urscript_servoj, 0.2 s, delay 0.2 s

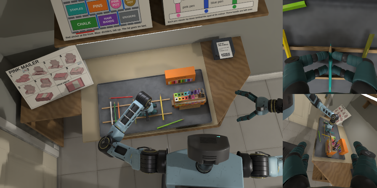R joints 10 62 21 129 -54 80 -156, 356 -181 318, 15 88 -45, 87 10 49, 112, tips 19 -66 131, 19 66 131, -19 66 131, -19 -66 131. L joints 25 58 -33 114 -118 98 140, 416 294 8, 0 0 -100, -20 98 0, 7, tips 19 12 109, 19 -12 109, -19 -12 109, -19 11 109. Torso joints 604. Base. Camera -169 115 1729, 38 12 -92, 6 -99 -10
servoj([0.1700, 1.0746, 0.3707, 2.2583, -0.9437, 1.3985, -2.7241]) # right
rq_move(0) # right
set_thumb([0.019, -0.066, 0.131]) # right
set_index([0.019, 0.066, 0.131]) # right
set_middle([-0.019, 0.066, 0.131]) # right
set_ring([-0.019, -0.066, 0.131]) # right
servoj([0.4377, 1.0092, -0.5712, 1.9868, -2.0575, 1.7102, 2.4355]) # left
rq_move(239) # left
set_thumb([0.019, 0.012, 0.109]) # left
set_index([0.019, -0.012, 0.109]) # left
set_middle([-0.019, -0.012, 0.109]) # left
set_ring([-0.019, 0.011, 0.109]) # left
set_torso([0.604])
set_base([0.000, 0.000, 0.0000])

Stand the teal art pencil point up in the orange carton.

servoj([0.1706, 1.0753, 0.3698, 2.2582, -0.9435, 1.3983, -2.7238]) # right
servoj([0.4347, 1.0105, -0.5715, 1.9865, -2.0600, 1.7052, 2.4338]) # left
rq_move(253) # left
set_thumb([0.019, 0.007, 0.109]) # left
set_index([0.019, -0.007, 0.109]) # left
set_middle([-0.019, -0.007, 0.109]) # left
set_ring([-0.019, 0.007, 0.109]) # left
set_base([0.000, 0.000, 0.0001])
